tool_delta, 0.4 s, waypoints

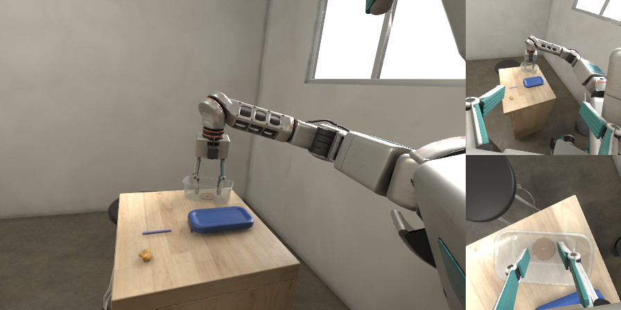R -49 317 776, -2 99 14, 99 0 15, 60. L 6 -65 190, 10 50 86, 99 2 -13, 144. Camera 355, 2 25 97, 100 -10 0

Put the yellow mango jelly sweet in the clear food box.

R454477435507514487490 L500500499
